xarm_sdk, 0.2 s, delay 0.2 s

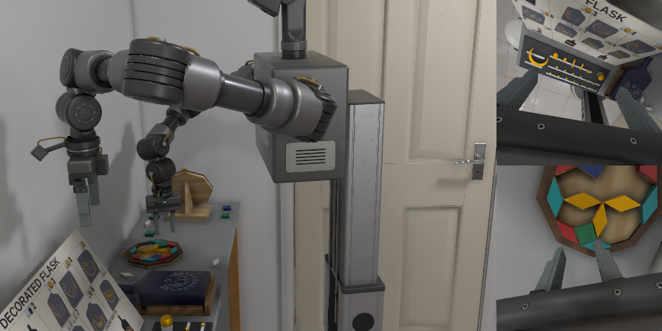R 424 -347 66, 0 0 -100, 99 14 0, 40. L 532 292 395, 0 0 -100, 0 -100 0, 110. Base. Camera 310 1408 814, -9 -95 -29, -99 10 -3
right.set_servo_cartesian([424.2, -346.9, 66.4, 179.7, 0.1, 98.2])
right.set_gripper_position(312)
left.set_servo_cartesian([531.8, 292.0, 394.7, 180.0, 0.1, 0.0])
left.set_gripper_position(850)
base.move(0.0, 0.0, 0.0)

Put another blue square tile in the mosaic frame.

right.set_servo_cartesian([380.0, -380.5, 67.8, 179.7, 0.1, 81.7])
left.set_servo_cartesian([531.4, 291.4, 395.0, 180.0, 0.0, 0.0])
